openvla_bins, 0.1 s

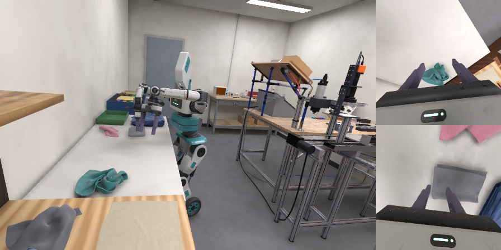R -450 30 1681, -13 90 41, -24 -43 87, 50. L -256 40 1187, -20 98 0, 87 17 -47, 90. Base. Camera 1455, 9 -95 -29

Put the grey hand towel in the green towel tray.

126 135 130 128 128 128 100 128 128 128 128 128 128 179 128 128 128
